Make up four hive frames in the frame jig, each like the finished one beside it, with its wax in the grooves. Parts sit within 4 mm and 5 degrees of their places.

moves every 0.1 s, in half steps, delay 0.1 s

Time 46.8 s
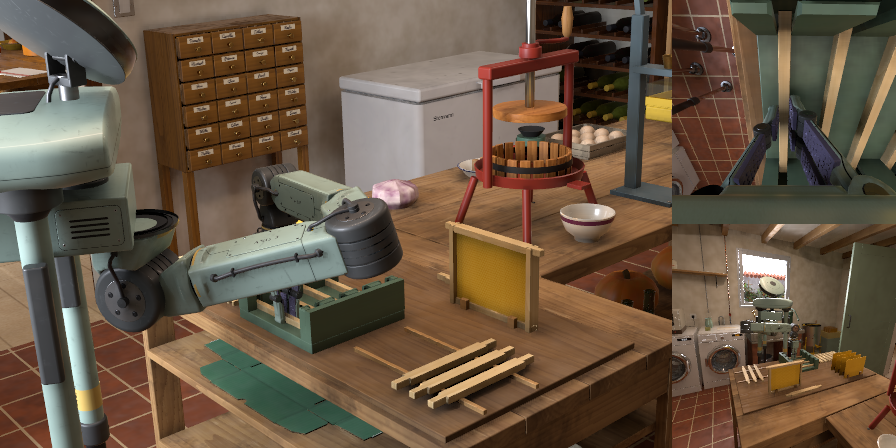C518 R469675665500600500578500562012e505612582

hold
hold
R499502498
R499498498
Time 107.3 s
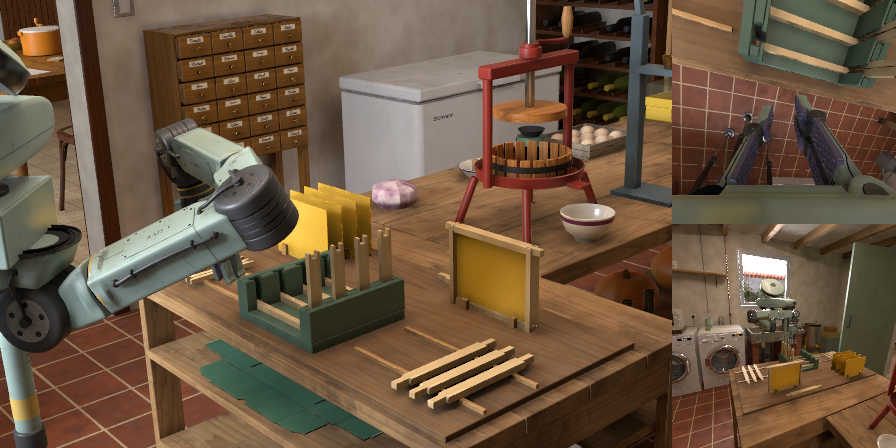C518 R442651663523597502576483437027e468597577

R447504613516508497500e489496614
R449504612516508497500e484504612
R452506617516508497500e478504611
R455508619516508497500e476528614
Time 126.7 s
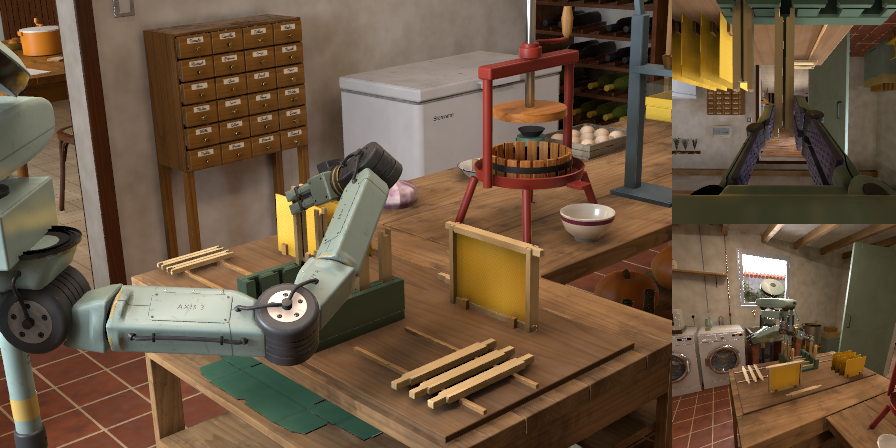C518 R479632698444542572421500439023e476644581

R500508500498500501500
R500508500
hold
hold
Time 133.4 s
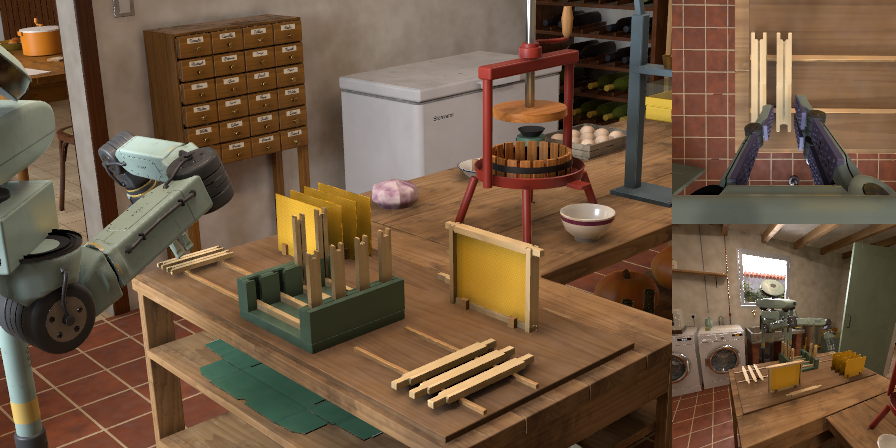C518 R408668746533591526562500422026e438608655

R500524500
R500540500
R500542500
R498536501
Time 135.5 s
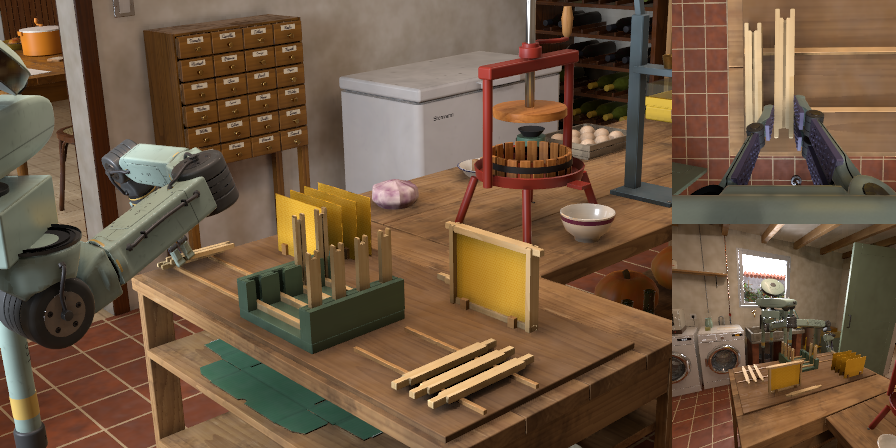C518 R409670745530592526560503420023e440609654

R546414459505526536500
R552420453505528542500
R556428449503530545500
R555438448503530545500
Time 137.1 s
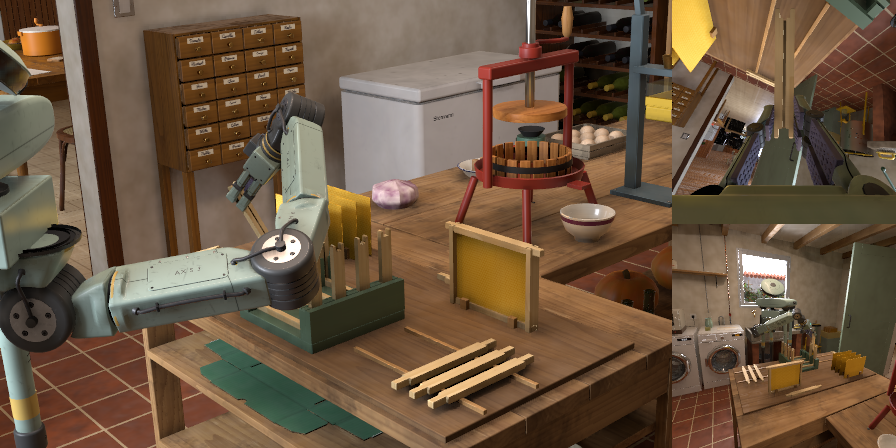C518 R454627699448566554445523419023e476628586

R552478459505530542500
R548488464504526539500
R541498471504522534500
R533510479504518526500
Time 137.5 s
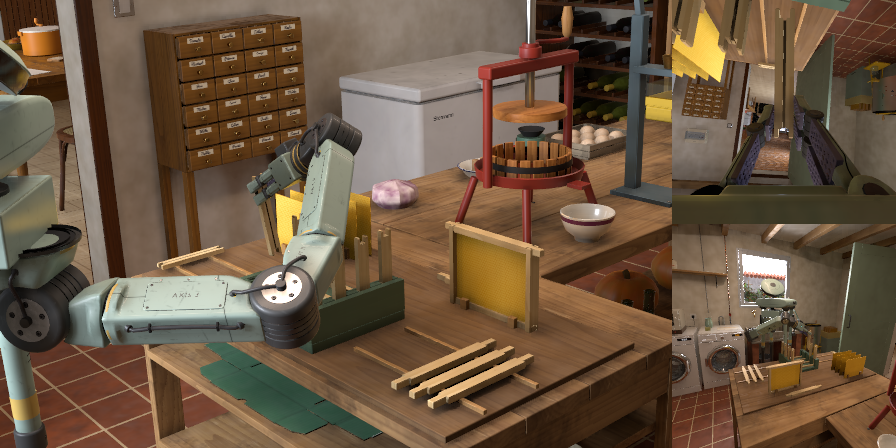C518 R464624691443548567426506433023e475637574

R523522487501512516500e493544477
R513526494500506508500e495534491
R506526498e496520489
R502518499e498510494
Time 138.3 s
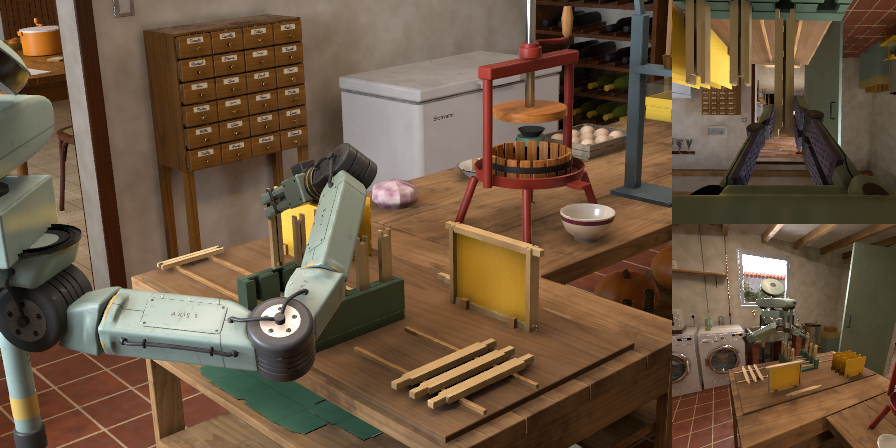C518 R467630689444542571422501438023e474645570

hold
R500502500498502501500
R500506500499502502500
R500510500
R500510500
R500510500
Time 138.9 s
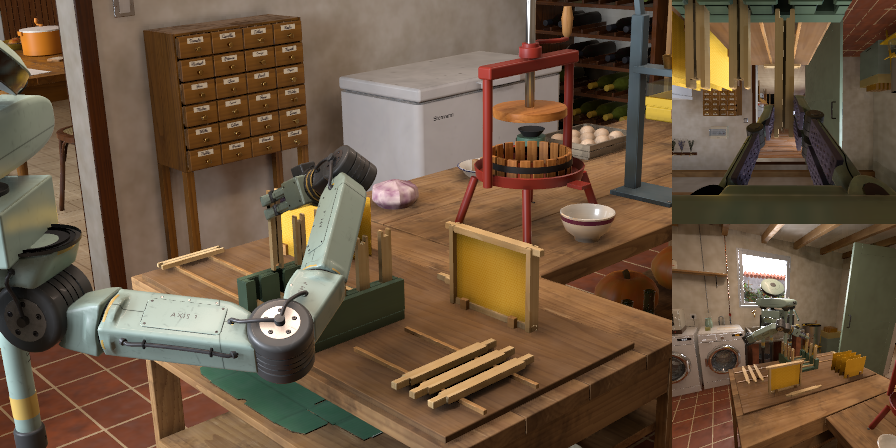C518 R467631689444542571421500438023e474646569

R501508498
R501508498
R500508500
hold
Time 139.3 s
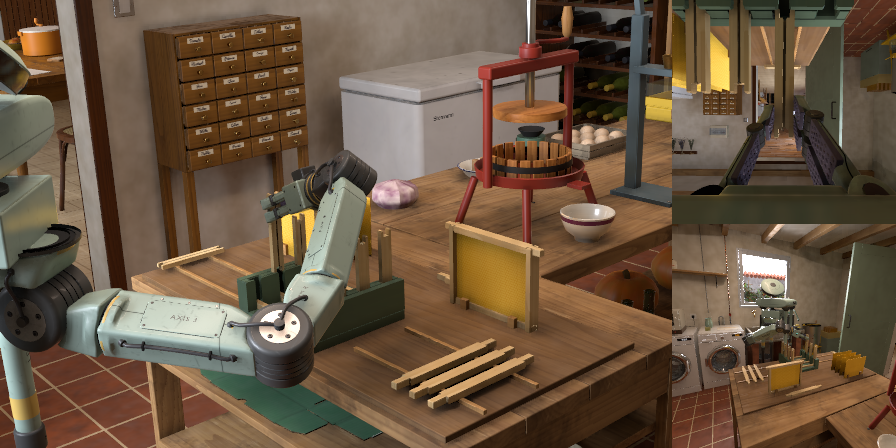C518 R467632689444542572421500438023e474647569

R500502500
hold
hold
R499510498
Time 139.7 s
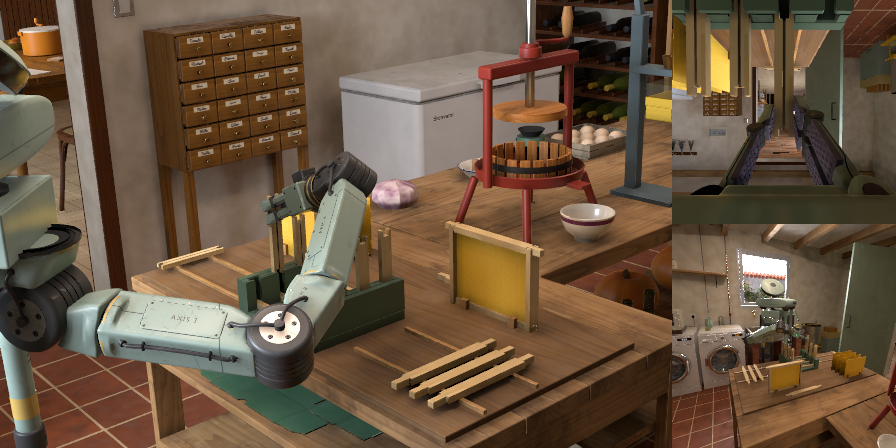C518 R467633689444542571421500438023e474647569

R499522498
R499534498
R500540500
R500540500
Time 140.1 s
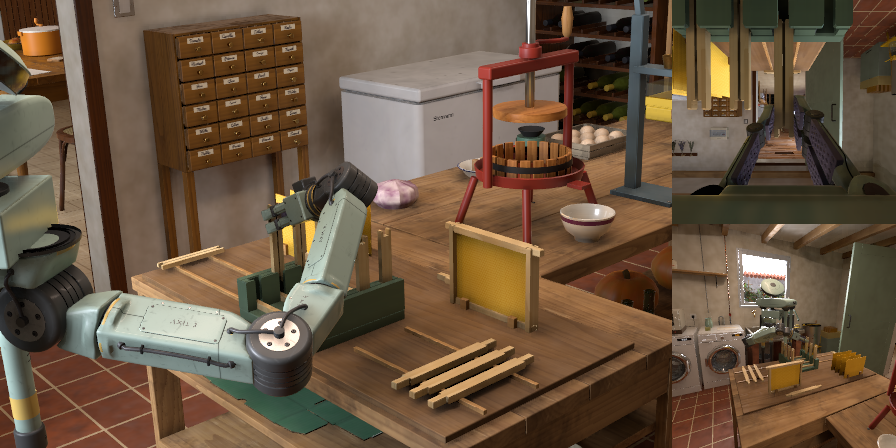C518 R467638689444542571421500438023e473650568

R500538500
R502530499
R502524499
R502514499
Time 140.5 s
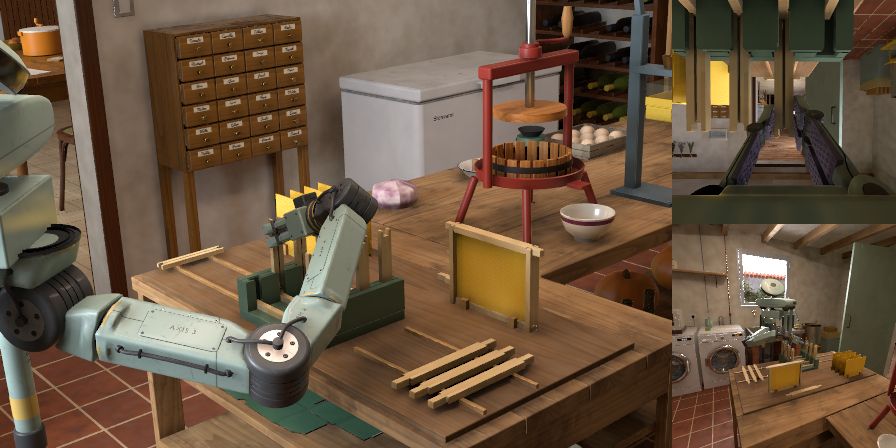C518 R467645689444542571421500438023e472654567

R502510499
hold
hold
R500500500500500500500
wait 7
R500500500500500500515
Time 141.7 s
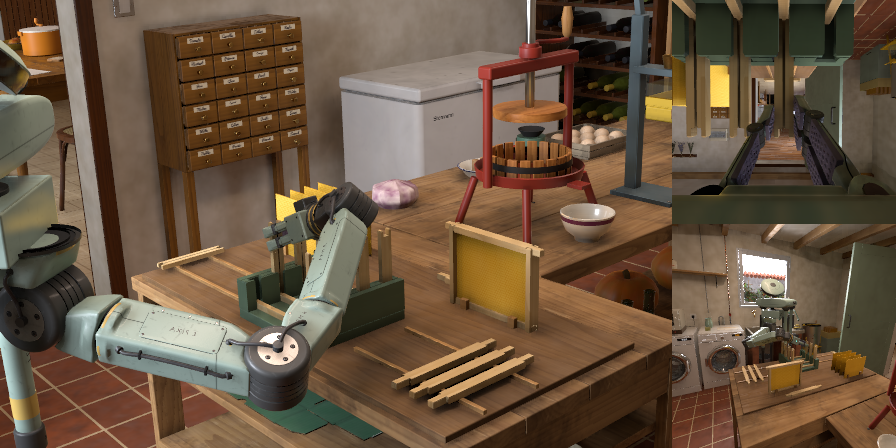C518 R467646689444542571421500438023e472655567

R500500500500500500506
hold
hold
R500496500
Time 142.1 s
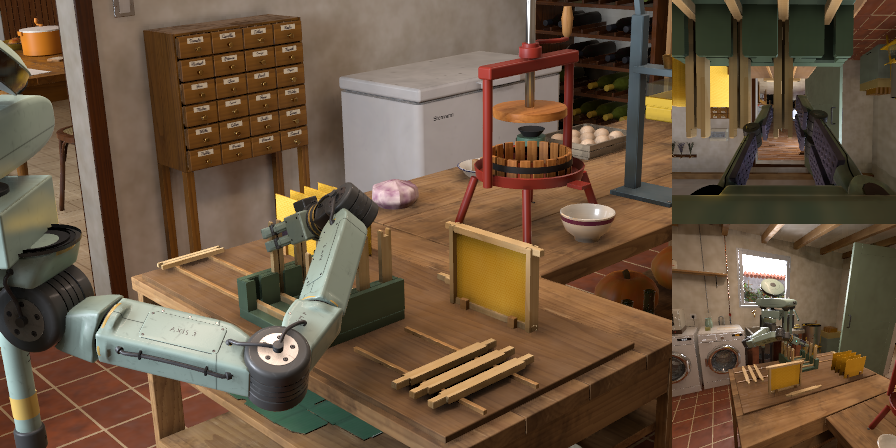C518 R467646689444542571421500438029e472655567

R500486500
R500472500
R498458499
R494452500499498496500
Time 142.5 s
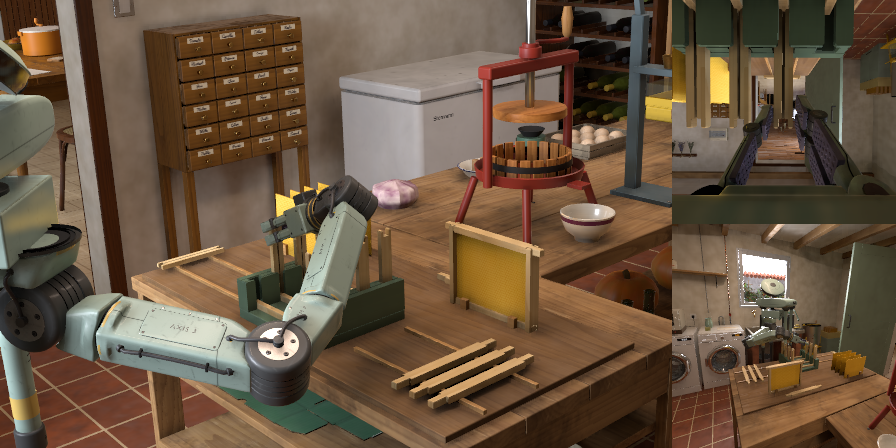C518 R467642689444542571421500438029e472653567

R489456504497494490500
R478472511497488484500
R465486521498480473500
R451496530497474463500
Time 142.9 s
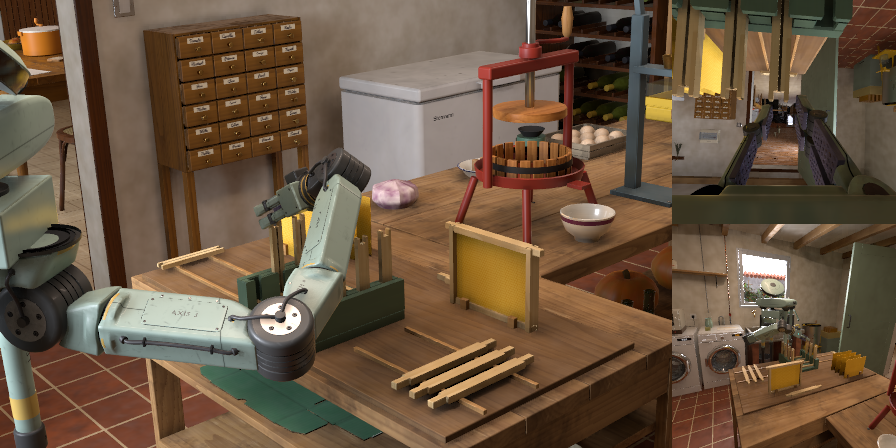C518 R462634691444550566428508431029e475642572

R444506534496472459500
R438512538495470458500
R438518542495470458500e501448573
R436520549495470458500e497450578
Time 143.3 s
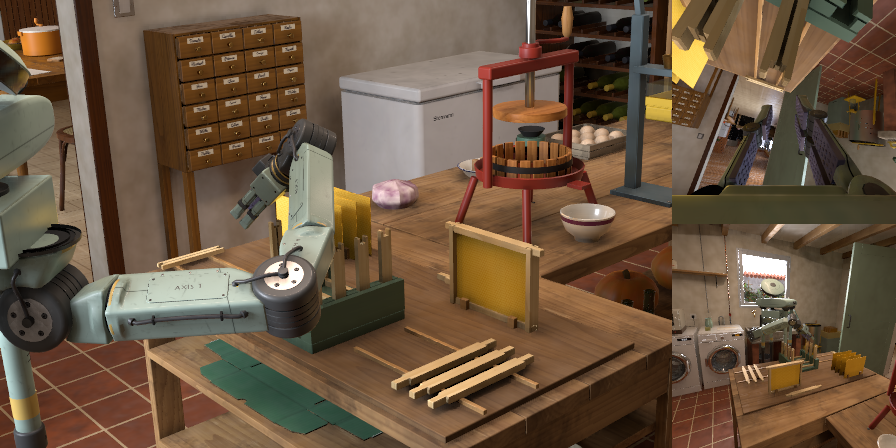C518 R450636699449569551450525417029e476631585

R432520559495470458500e490448591
R430518564495470458500
R425522569495470456500
R424522574497470455500
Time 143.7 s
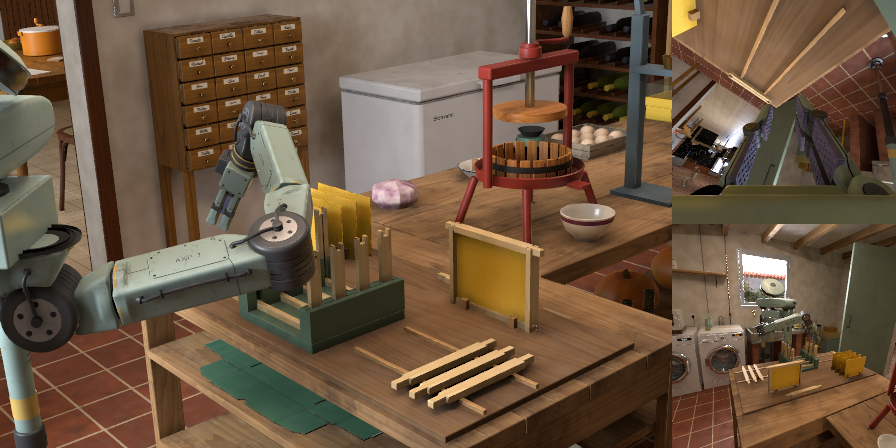C518 R437640711461583539476532408029e474622600

R428524572497470457500
R435526566497470457500
R440526562497470457500
R443524559495472458500
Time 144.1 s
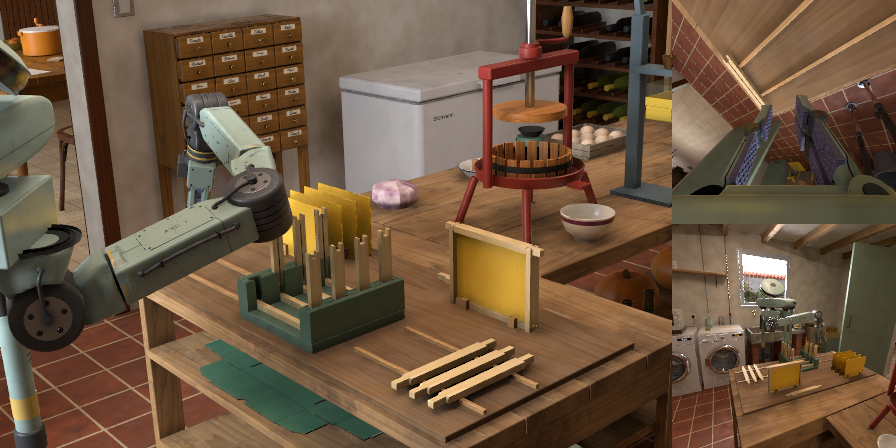C518 R420646728485595529512531406029e462608628

R444526563495470458500
R447528566497470457500
R453530565497470457500
R456530562497472457500
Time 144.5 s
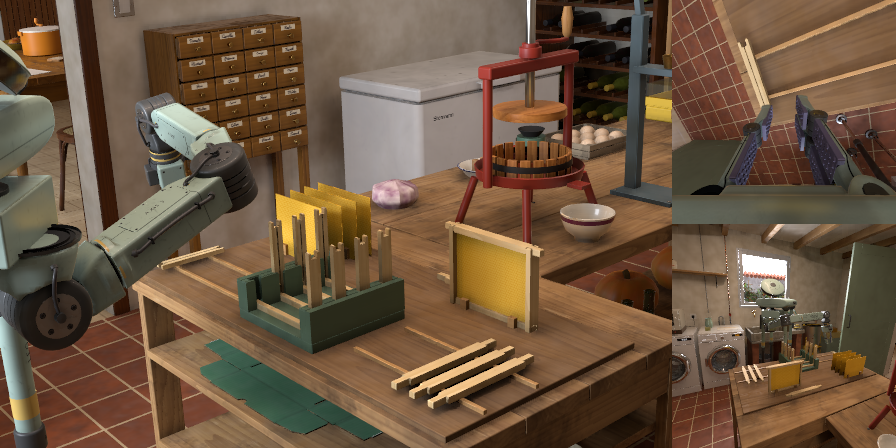C518 R409652742510596524541518411029e445603647

R459538559496472459500
R466544552497474463500
R476548539500482473500
R487548525501488483500
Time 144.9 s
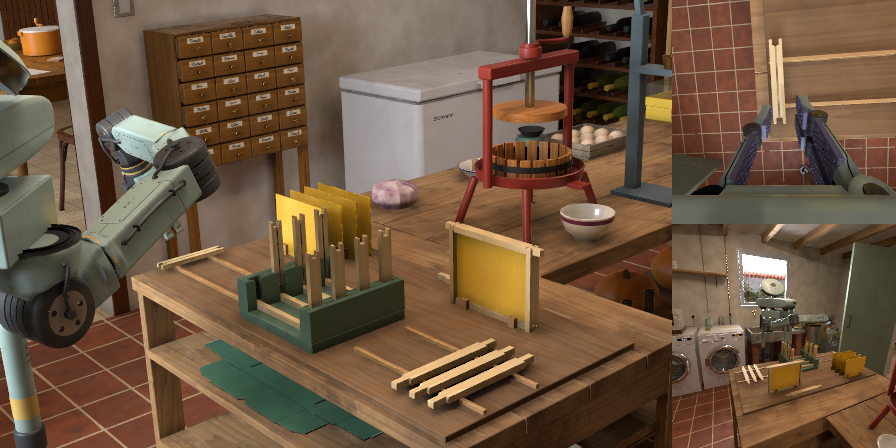C518 R402659752529592525559503419029e432604658

R495544512
R501532502
R501516498500500500500
R502506499
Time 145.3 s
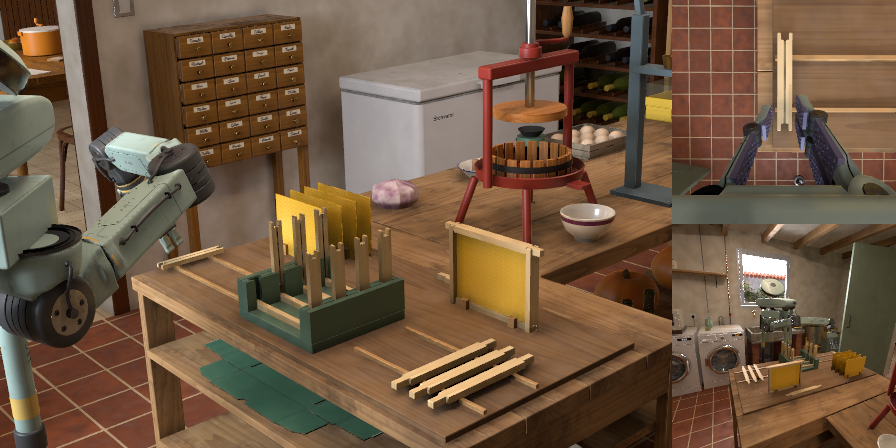C518 R401667754533591526562500421029e428607661

R500502500
hold
hold
R500502500
R500512500
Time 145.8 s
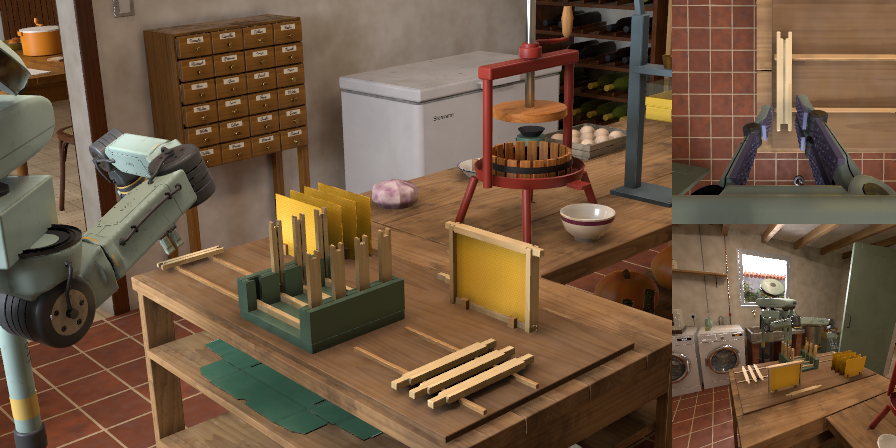C518 R401668754533591526562500421029e429608661

R500522500
R501534498
R501542498
R501536498
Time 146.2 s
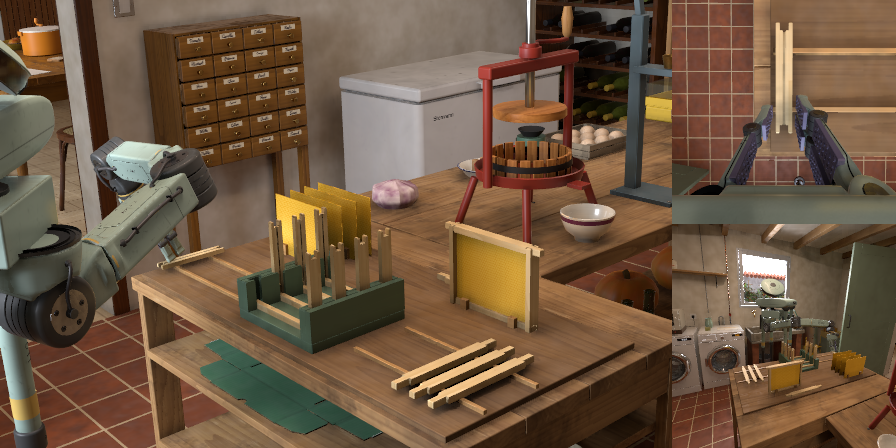C518 R401675754533591526562500421029e429611662

R499524498
R500512500
R500506500
hold
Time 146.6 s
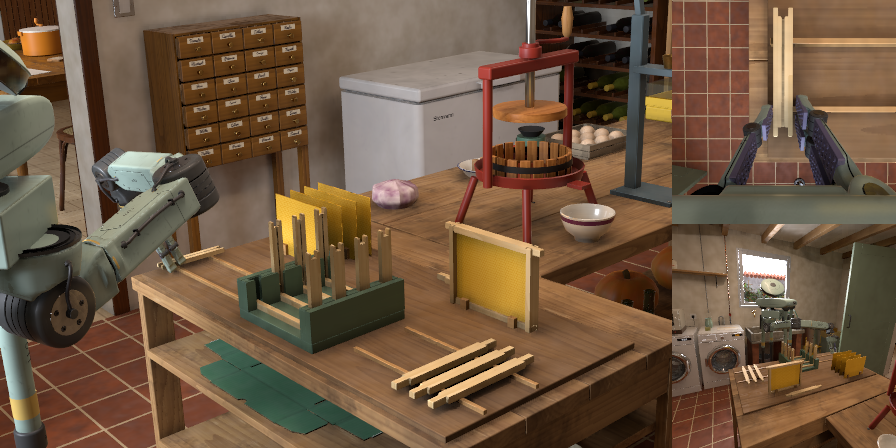C518 R401678754533591526562500421029e430612662

R500500500500500500471
hold
hold
hold
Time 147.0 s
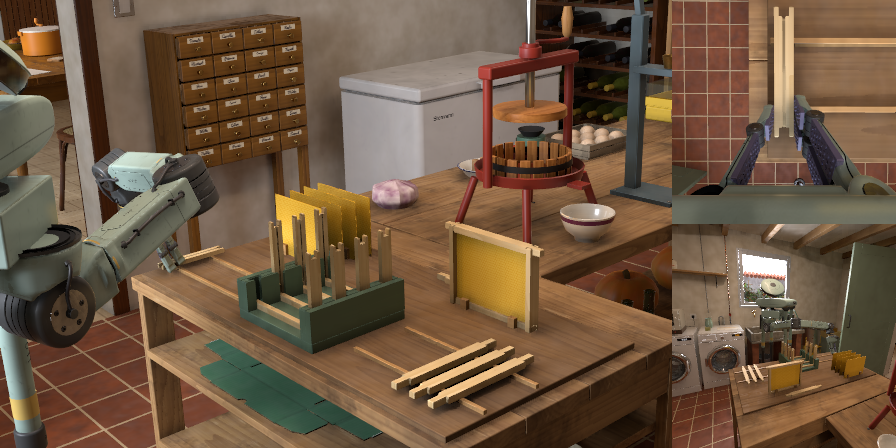C518 R401678754533591526562500421024e430612662

hold
hold
hold
hold
R500486500
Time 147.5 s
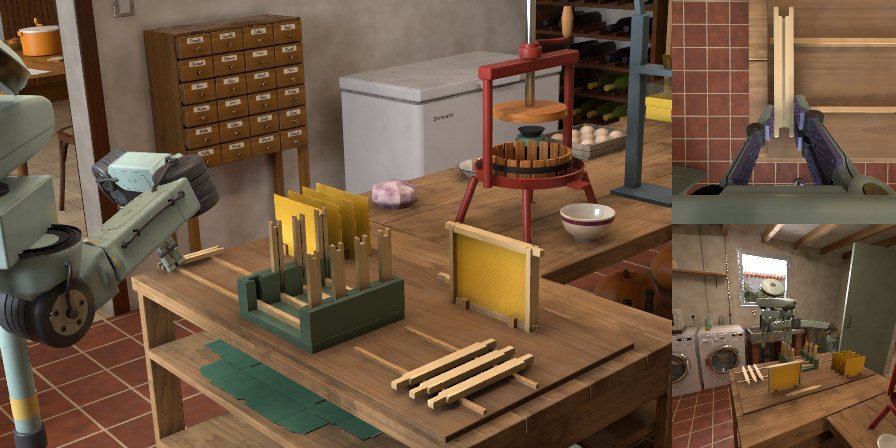C518 R401678754533591526562500421023e430612662

R501470498501500502500
R510452493502504506500
R520440483502510514500
R538426467502518527500
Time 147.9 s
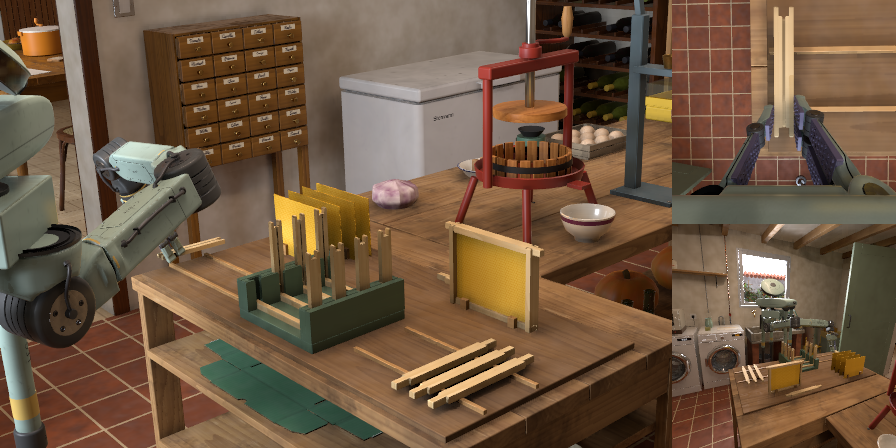C518 R403669752529592526559504419023e433608659

R552420453502526535500
R560422442502530541500
R558430436503530545500
R556436430503530545500
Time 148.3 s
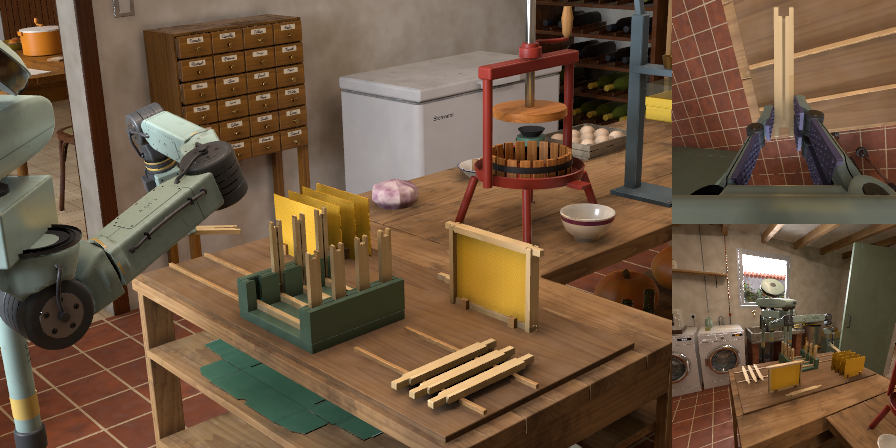C518 R413654742511596525541519411023e444604648

R554442429503530545500
R550450432503532545500e568524414
R548456433501532546500
R548458431501532546500
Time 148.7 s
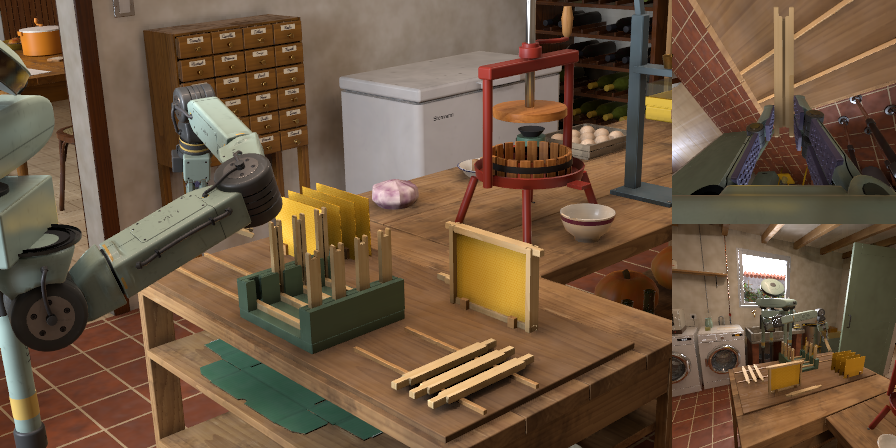C518 R425641725483594530507532406023e464607624

R547458427503530545500
R544462424503530545500
R543466422504530547500
R542468424503530545500
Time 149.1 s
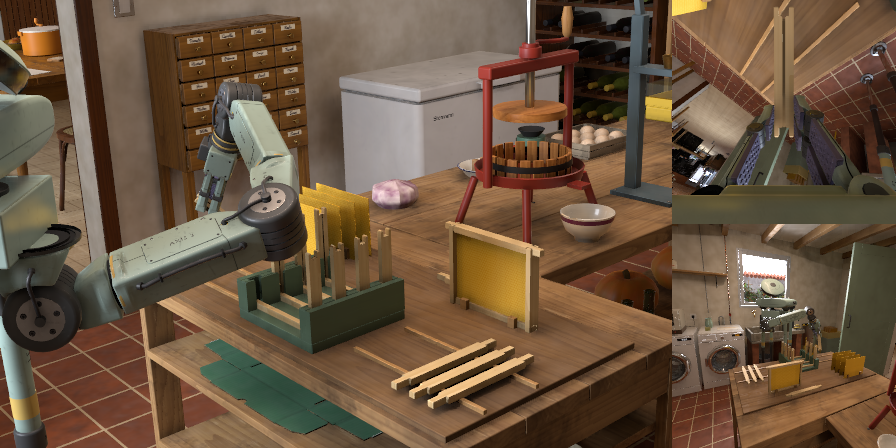C518 R435632709461583540475533409023e473615602

R545468428503530545500
R548468431504530547500e514562404
R550472437503530545500e506560412
R551476442503530543500e500558418
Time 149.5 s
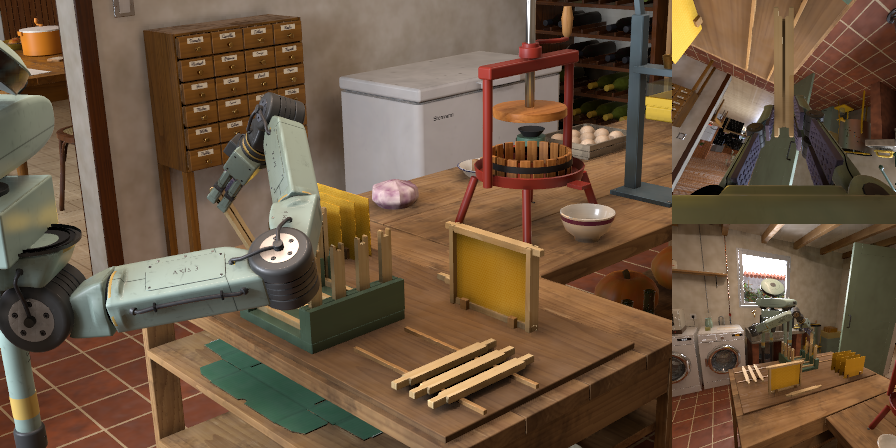C518 R445625694447566554445522419023e476627581

R548480445505528542500
R544490453504528541500
R540500459503524537500
R530512470502518527500
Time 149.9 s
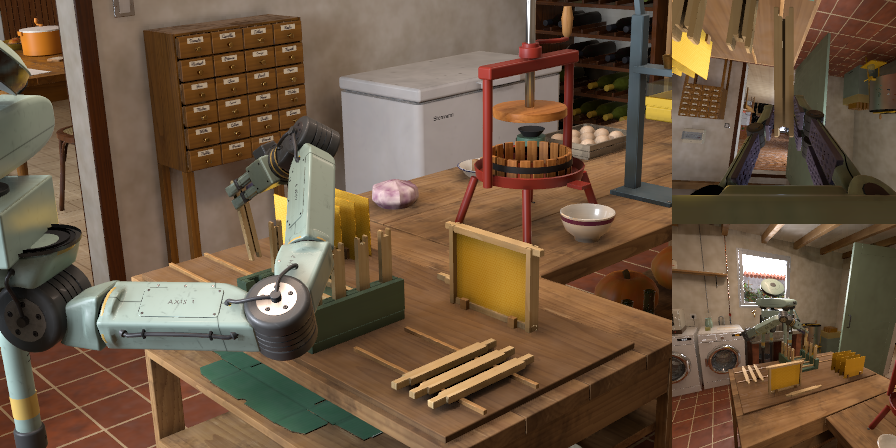C518 R454623683443548567426505433023e474639566

R521522481501512518500
R510528491501506510500
R503528497
R500518500
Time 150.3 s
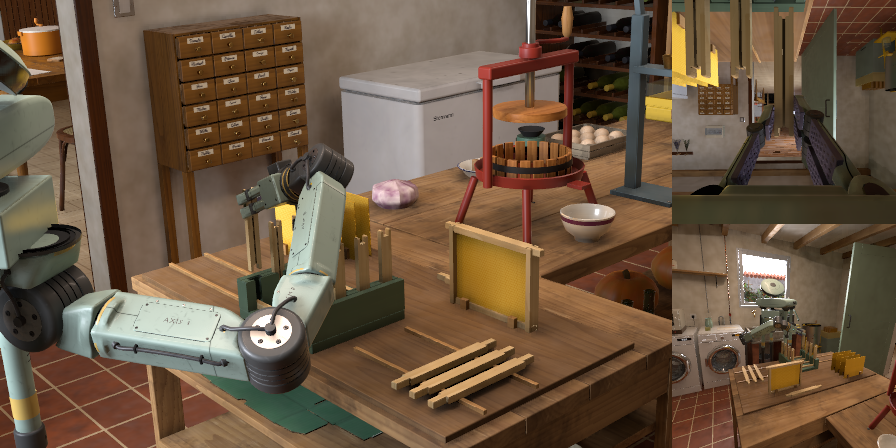C518 R457628681443542571422499438023e472646561

R500508500
hold
hold
hold
R500502500500502500500
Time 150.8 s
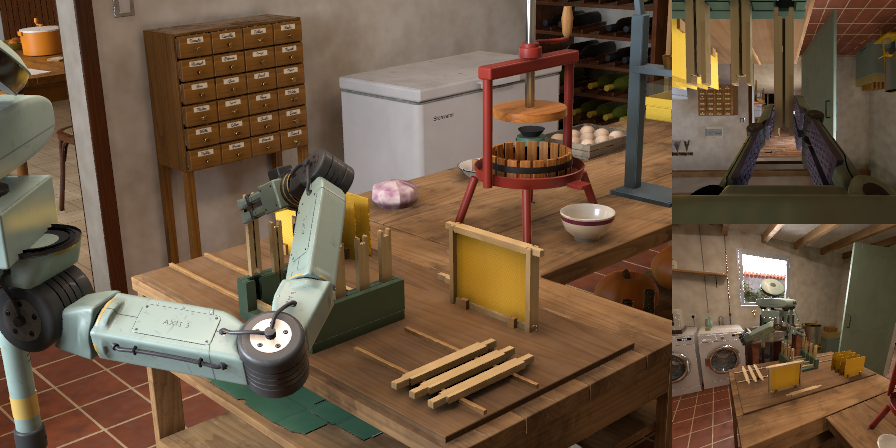C518 R457629681443542571422499438023e472646560

R498506499
R498510499500502500500
R499512498
R500510500
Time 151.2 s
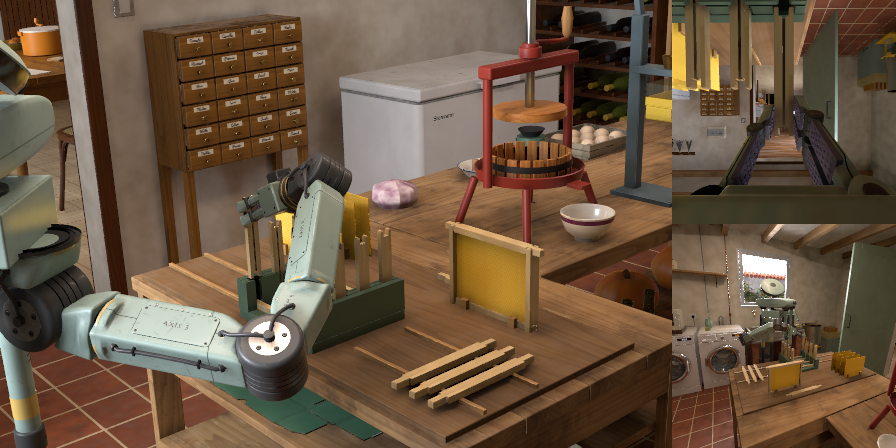C518 R457631680444542571421499439023e471647559

R498508501
R500508500
R499506498498500499500
R500504500
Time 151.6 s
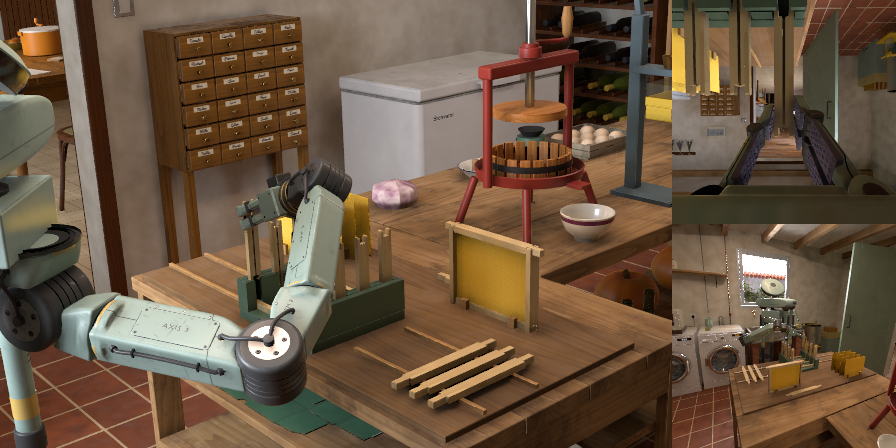C518 R457633681444542571421499439023e471648559

R500502500
hold
hold
R499510498
R499520498e496520501
